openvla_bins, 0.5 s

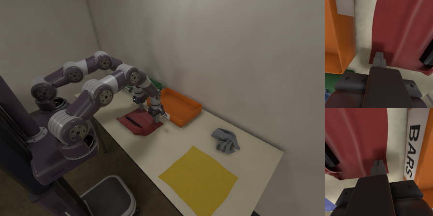R -40 87 1082, 3 78 62, 73 -44 53, 2. L -164 1 1194, 3 78 62, -72 45 -53, 0. Base. Camera 760, -3 -78 -62

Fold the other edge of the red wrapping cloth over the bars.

127 126 125 128 128 128 0 127 126 125 128 128 128 0 128 128 128
